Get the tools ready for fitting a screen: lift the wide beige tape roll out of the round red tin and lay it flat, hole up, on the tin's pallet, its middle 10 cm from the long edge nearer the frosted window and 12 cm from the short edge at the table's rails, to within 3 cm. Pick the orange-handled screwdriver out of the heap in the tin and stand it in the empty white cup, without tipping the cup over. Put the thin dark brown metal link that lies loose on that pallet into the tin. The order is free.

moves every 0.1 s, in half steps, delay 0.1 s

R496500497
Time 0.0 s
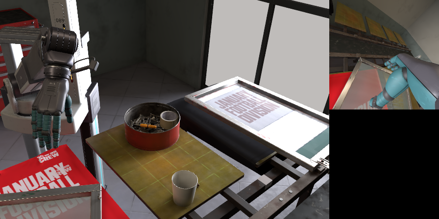C532 R435626419499600500488500401093t515490622i521603619m504605623r487605619l472601598e423588465

Rm500499500
Ri498500500m500485501r500493502l500498501
Ri496500500m500461494r500464501l501481507
Ri495500500m501442477r501442485l504457503
Rm502448466r503438464l509439482
Rm502469470r504460461l509450468
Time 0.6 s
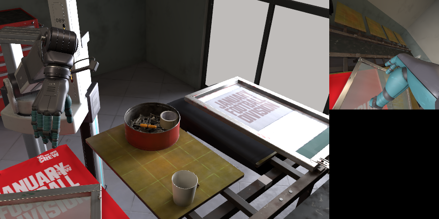C532 R435626419499600500488500401081t515490622i518603619m504568618r487572621l473583605e422588465

Ri499500500m501488483r503483471l507473470
Rm501496493l503492483
Rm500499497l502499495
R503504510r500499497l501499498
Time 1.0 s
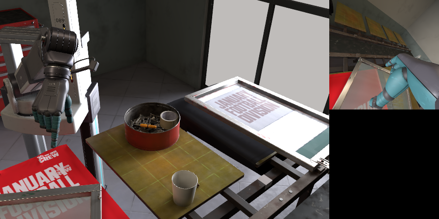C532 R435626419499600500488500401065t515490622i516603619m506537588r491532581l481533574e423588465

R513514527501498497500l501500498
R523522547501496497500
R530530561501494497500
R537536575501494497500
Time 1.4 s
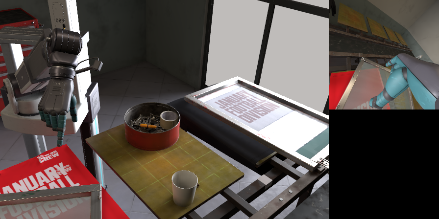C532 R438628424500600500490500401065t515490622i516603619m506536587r491531578l481532571e424591470

R546542587503492496500
R550546596503490496500
R550548600504490494500
R551550602504488494500
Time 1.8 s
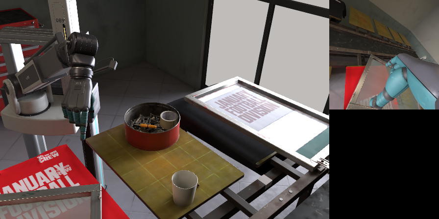C532 R448637442502600501495501400065t515490622i516603619m506536587r491531578l481532570e429599486

R552548599504488494500
R552548599505488493500
R552550599505486493500
R552550599505486493500
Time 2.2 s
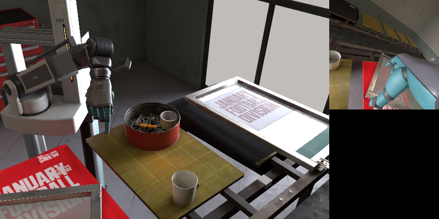C532 R459647464506600503504502400065t515490622i516603619m506536587r491531578l481532570e434609504

R552548599505486493500
R553548601505486493500
R552548599505486493500
R554548598505486493500
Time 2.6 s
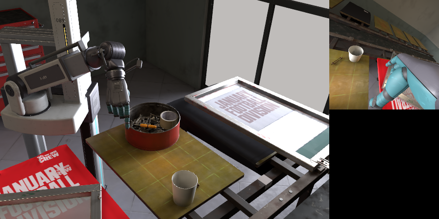C532 R471658486510599506514504401065t515490622i516603619m506536587r491531578l481532570e438618521

R554548598505486493500
R552548599506486495500
R553548601506486495500
R554548600506486495500
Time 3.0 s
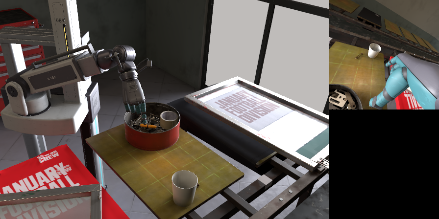C532 R483669507513599510524506403065t515490622i516603619m506536587r491531578l481532570e444627537

R554548598506488495500
R549546594506488495500
R547542590506490495500
R544538583504492496500
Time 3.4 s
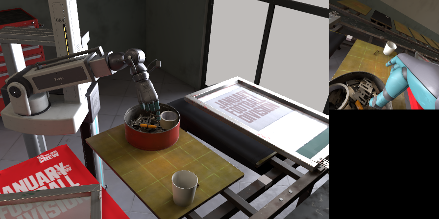C532 R494679529515598514532508406065t515490622i516603619m506536587r491531578l481532570e450636551

R539534574504492496500
R535530565504494496500
R530528556503496496500
R527522549502496499500
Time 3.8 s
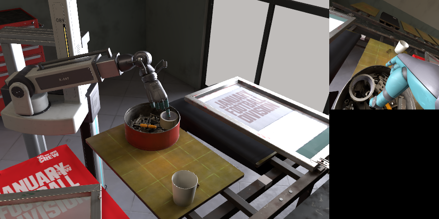C532 R503687545517597517538510408065t515490622i516603619m506536587r491531578l481532570e456642563

R522518540502496499500
R513512527
hold
R498500501
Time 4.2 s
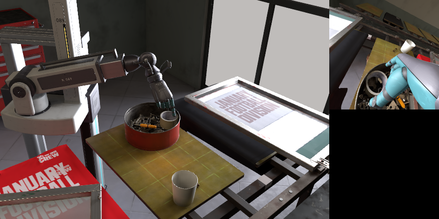C532 R508691554517597518540510409065t515490622i516603619m506536587r491531578l481532570e460645570

hold
R499498498502500499500
hold
R496502497
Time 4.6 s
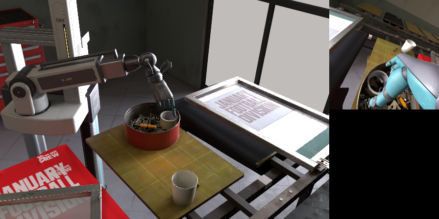C532 R509691555518597519540511409065t515490622i516603619m506536587r491531578l481532570e460646570

R497522495
R499542494
R499548494
R498542496
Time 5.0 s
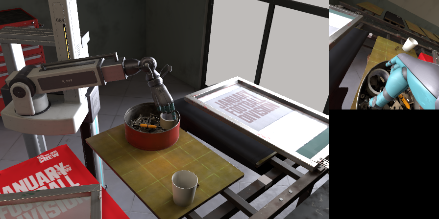C532 R509697554518597519540511409065t515490622i516603619m506536587r491531578l481532570e460649569

R496534497502500499500
R496526497
R496512497
hold
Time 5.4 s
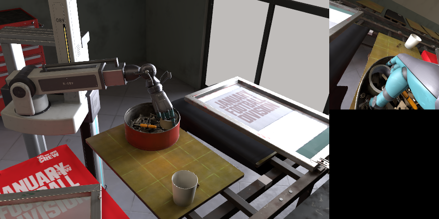C532 R509704554518596520540511409065t515490622i516603619m506536587r491531578l481532570e460656569

R497498499
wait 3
R496498497
R496498496
hold
hold
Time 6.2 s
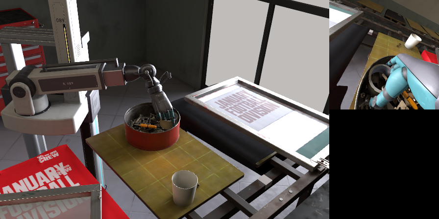C532 R508704554518596520540511409065t515490622i516603619m506536587r491531578l481532570e460656569

hold
Rt500504500i500497501
Rt500505500i500496501
Rt500505500i500496501
Rt500505500
Rt500505500
Rt500505500
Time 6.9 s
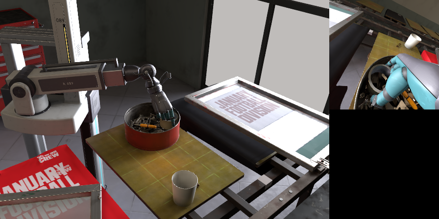C532 R508704554518596520540511409055t515498622i516599620m506536587r491531578l481532570e459656569

Rt500505500
Rt500505500
Rt500504500
Rt500504500i500504499
hold
Rt500503500
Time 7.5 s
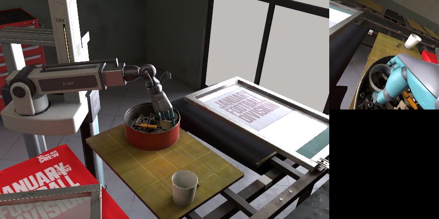C532 R508704554518596520540511409050t515503622i516600620m506536587r491531578l481532570e459656569

hold
Rt500502500
hold
hold
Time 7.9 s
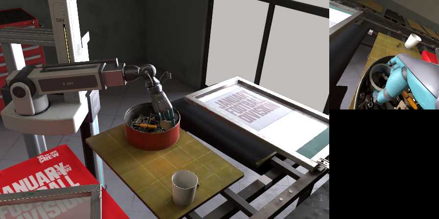C532 R508704554518596520540511409049t515506622i516603619m506536587r491531578l481532570e459656569

Ri500496501
Rt500509500i500489503m500499497r500499496l501499497
Rt501516499i500483504m500498496l502499496
Rt501517499m500498496r500499496
R499488498t501519499i500485503m501498496r500499496l502500496
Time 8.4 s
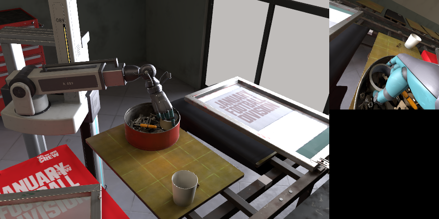C532 R508704554518596520540511409046t515506622i516599620m506536584r491531576l482532568e459656569

R497476499t501520498m501498496r500499496l502500496
R497460499m501499496r500499496
R496448497t501520498m500499496r500499496l501499496
R498444496t501519498m500499496r500499496l500499496
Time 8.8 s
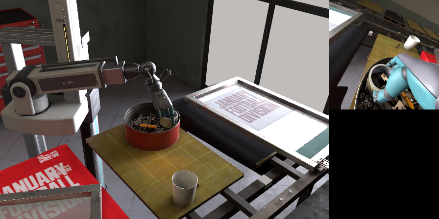C532 R508700554518596520540511409044t515506622i515598620m507533580r492530572l483531563e460653569

R499444498m500499496r500499496
R497460499m500499496r500499496l500500497
R497482499m500499496r500500496
hold
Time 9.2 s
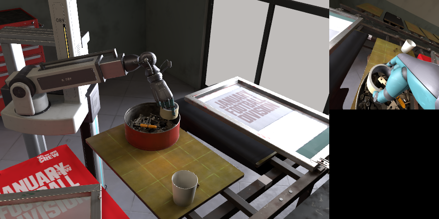C532 R508690554518596520540511409044t515506622i515598620m507532575r492528568l483530559e460644569

Rt501520498m500500497r500500497
hold
R500484491
R505462484
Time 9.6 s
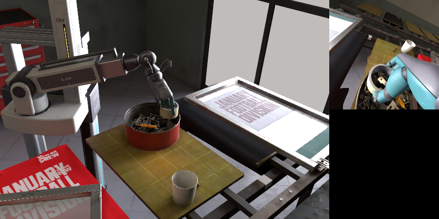C532 R508689554518596520540511409044t515506622i515598620m507532571r492528565l483531557e460644569

R518454464
R533462441
R548480418499500498500
R558498402
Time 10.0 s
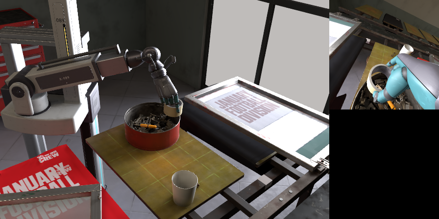C532 R514681545518596520540511409044t515506622i515598620m507532571r492528565l483531557e464637563

R562514395496500497500
R564526395
R562534395
R560540396498500496500
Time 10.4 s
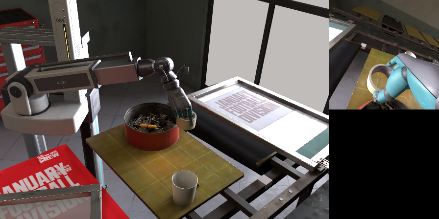C532 R527685524518597519540510409044t515506622i515598620m507532571r492528565l483531557e477639546

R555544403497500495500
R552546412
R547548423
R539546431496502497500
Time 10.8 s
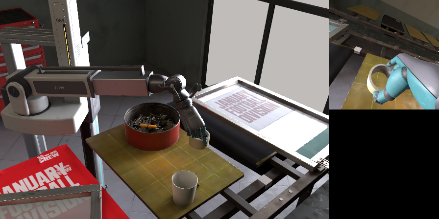C532 R539695504520596518540509409044t515506622i515598620m507532571r492528565l483531557e489647529

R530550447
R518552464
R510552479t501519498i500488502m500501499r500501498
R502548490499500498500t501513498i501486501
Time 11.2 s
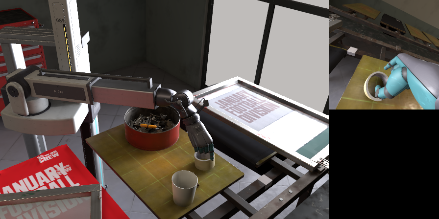C532 R545705495520596517540508409023t516522621i516587623m507532571r492528565l483531557e496656519

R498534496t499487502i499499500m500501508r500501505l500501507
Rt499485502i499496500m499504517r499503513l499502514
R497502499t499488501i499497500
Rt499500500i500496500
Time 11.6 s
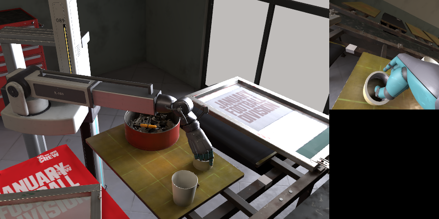C532 R545711494521596517540507409028t515514622i515581623m506534581r492530574l482531566e497662519

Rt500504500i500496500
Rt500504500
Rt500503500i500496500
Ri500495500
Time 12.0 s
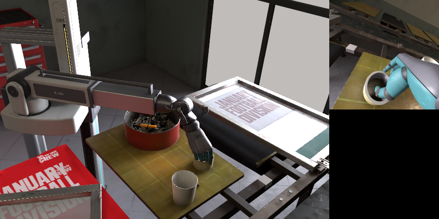C532 R545711494521596516540507409025t515517622i515577623m506536587r491532578l482532570e497662519

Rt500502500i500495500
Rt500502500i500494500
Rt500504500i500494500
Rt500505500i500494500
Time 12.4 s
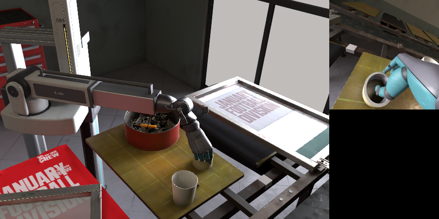C532 R545711494521596516540507409019t515519622i515571623m506537587r491532578l482532570e497662519

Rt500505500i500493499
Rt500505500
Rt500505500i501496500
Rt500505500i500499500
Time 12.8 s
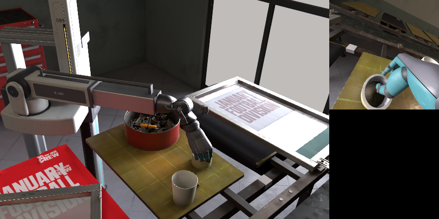C532 R545711494521596516540507409010t515525622i516564622m506537587r491532578l482532570e497662519

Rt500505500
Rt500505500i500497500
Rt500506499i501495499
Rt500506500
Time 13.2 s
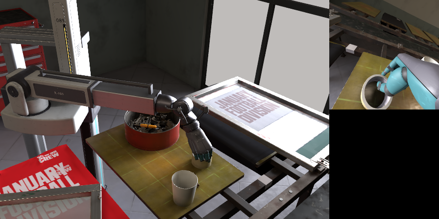C532 R545711494521596516540507409004t515531622i516562622m506537587r491532578l482532570e497662519

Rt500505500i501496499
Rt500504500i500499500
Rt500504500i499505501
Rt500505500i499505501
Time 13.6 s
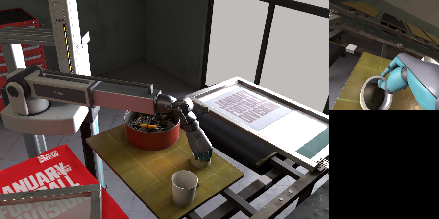C532 R545711494521596516540507409000t515536622i517558622m506537587r491532578l482532570e497662519

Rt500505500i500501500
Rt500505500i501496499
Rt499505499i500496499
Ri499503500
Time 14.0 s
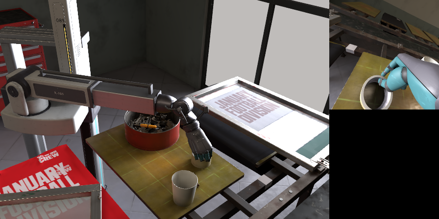C532 R545711494521596516540507409000t516540623i516560622m506537587r491532578l482532570e497662519

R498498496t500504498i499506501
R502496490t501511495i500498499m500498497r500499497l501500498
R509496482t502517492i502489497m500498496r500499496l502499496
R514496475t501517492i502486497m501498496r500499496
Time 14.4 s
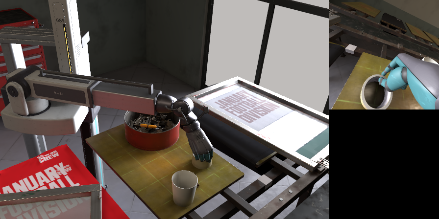C532 R546711493521596516540507409000t516543621i516562622m506537586r491531577l482532569e497662518

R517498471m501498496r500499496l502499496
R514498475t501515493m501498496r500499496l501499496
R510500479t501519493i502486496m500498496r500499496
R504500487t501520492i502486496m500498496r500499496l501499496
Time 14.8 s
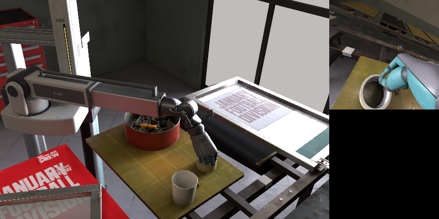C532 R550711488521596517540507409000t516544621i516559622m506537585r492530573l483531564e501662514

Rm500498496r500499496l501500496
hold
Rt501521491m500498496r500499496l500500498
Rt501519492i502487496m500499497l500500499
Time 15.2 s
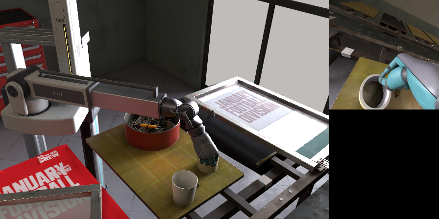C532 R550711487521596517540507409000t516544622i516559622m506537584r492529569l484530559e502662512

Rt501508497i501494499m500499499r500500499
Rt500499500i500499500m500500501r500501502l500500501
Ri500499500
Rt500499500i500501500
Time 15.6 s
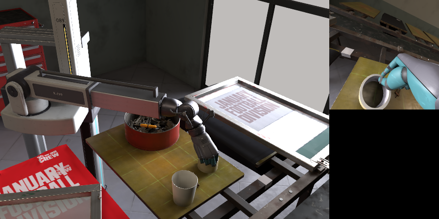C532 R550711487521596516540507409000t516543623i516560622m506537584r492529569l483530559e501662512

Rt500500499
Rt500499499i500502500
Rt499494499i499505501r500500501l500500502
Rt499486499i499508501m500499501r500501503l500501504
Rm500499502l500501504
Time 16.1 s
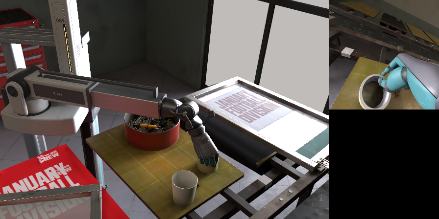C532 R550711487521596516540507409000t516539622i516564622m506537584r492529570l483530560e501662512

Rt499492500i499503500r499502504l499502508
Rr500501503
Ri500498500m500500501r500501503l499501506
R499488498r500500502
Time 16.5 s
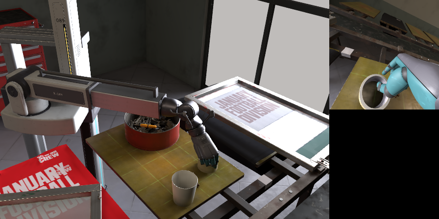C532 R550711487521596516540507409009t515528622i515568623m506537586r491531575l482532568e501662512

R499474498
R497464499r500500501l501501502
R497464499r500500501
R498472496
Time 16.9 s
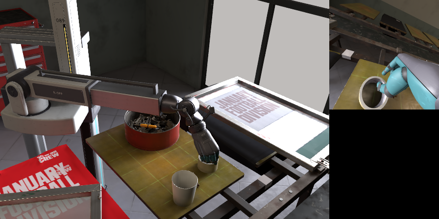C532 R550706487521596516540507409008t515528622i515567623m506536587r492532578l482532570e502659512

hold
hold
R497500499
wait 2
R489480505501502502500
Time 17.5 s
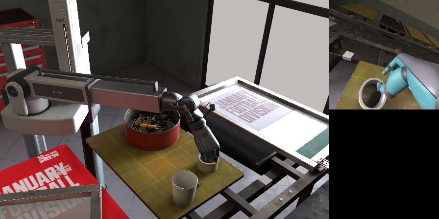C532 R550704487521596516540507409008t515528622i515567623m506536587r492532578l482532571e502656512

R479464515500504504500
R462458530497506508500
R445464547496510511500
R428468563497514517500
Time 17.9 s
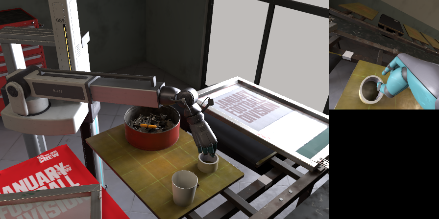C532 R546698491518597515537508408008t515528622i515567623m506536587r492532579l482532571e499650516

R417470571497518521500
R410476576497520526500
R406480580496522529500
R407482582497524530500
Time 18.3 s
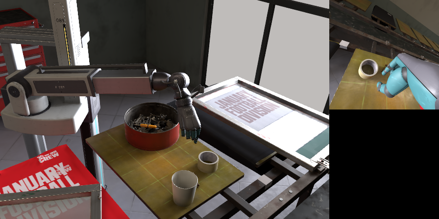C532 R530693505507599511525509404008t515528622i515567623m506536587r492532579l482532571e492644532

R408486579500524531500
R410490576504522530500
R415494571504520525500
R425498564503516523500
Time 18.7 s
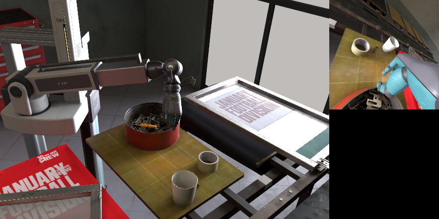C532 R510690522489599511506511401008t515528622i515567623m506536587r492532579l482532571e486641548

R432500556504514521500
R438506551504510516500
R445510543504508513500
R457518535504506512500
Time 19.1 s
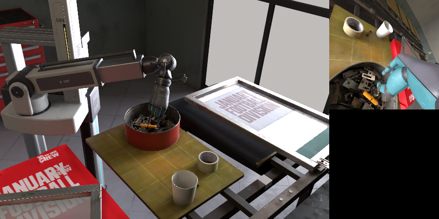C532 R496690535478597513495512401008t515528622i515567623m506536587r492532579l482532571e480641558

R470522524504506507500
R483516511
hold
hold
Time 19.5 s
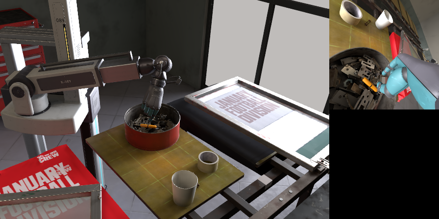C532 R489694540474595516490514401008t515528622i515567623m506536587r492532579l482532571e476645562

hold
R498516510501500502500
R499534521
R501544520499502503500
